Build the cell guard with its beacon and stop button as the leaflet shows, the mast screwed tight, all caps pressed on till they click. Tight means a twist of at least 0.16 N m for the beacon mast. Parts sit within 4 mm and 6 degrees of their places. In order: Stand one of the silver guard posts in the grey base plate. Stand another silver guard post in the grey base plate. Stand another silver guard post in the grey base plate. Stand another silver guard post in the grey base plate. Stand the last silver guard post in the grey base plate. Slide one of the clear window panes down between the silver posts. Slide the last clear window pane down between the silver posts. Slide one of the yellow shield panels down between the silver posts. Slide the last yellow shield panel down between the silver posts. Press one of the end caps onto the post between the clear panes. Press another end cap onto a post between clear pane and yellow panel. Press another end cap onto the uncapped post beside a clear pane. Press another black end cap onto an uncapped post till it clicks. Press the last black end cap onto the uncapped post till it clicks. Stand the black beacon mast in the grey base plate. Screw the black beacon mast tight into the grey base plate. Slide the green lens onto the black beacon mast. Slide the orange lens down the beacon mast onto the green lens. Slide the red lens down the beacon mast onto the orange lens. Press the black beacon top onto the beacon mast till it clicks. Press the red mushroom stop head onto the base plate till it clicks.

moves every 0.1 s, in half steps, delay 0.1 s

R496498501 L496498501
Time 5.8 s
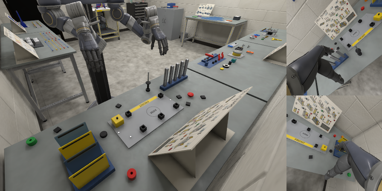C538 R442571402500600500551500414096t515488623i521606624m504606625r487607622l472604602e422572478 L521580473500600500449500586096t515512623i521394624m504394625r487393622l472396602e506580554

R496494501 L496492501
R498482500e500482500 L498482500e500482498
R498472500e500472500 L498472500e498472500
R496476501e498476500 L496474501e498476500
R494490501
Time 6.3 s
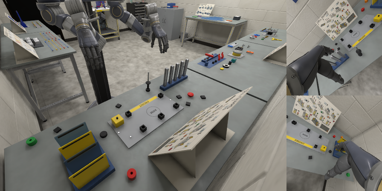C538 R442567402500600500551500414096t515488623i521606624m504606625r487607622l472604602e422569478 L521576473500600500449500586096t515512623i521394624m504394625r487393622l472396602e507577554

R496496501
hold
R498498500
hold
hold
B505499502
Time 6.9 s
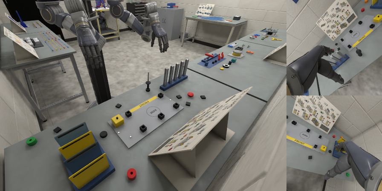C538 R442566402500600500551500414096t515488623i521606624m504606625r487607622l472604602e422568478 L521576473500600500449500586096t515512623i521394624m504394625r487393622l472396602e506576554

B513496505
B523494508
B532492510
B539490513
B545488515
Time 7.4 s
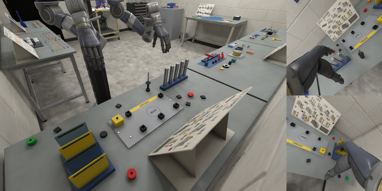C538 R447566395500600500553500415096t515488623i521606624m504606625r487607622l472604602e425568469 L525575468500600500447500585096t515512623i521394624m504394625r487393622l472396602e509575547

B550487517
B553487518
B554487519
B554487518
B552487518
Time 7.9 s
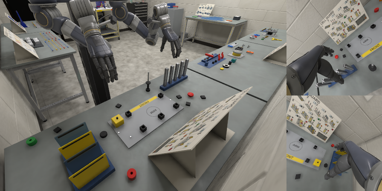C538 R465566371500600500558500419096t515488623i521606624m504606625r487607622l472604602e438568444 L538576449500600500441500581096t515512623i521394624m504394625r487393622l472396602e516575528

B548488517
B543489515
B536491512
B528493509
B520495507
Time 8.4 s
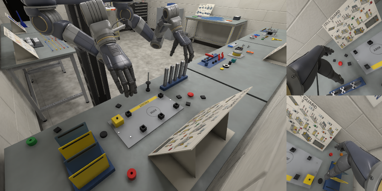C538 R483566350500600500563500423096t515488623i521606624m504606625r487607622l472604602e452568423 L551576432500600500437500577096t515512623i521394624m504394625r487393622l472396602e524576511

B511497504
hold
hold
hold
hold
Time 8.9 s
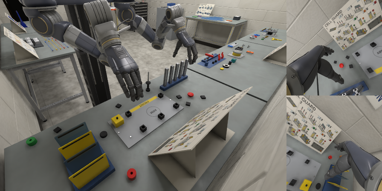C538 R487566347500600500564500423096t515488623i521606624m504606625r487607622l472604602e455568418 L553575430500600500436500576096t515512623i521394624m504394625r487393622l472396602e526576507

hold
hold
hold
hold
R496498501
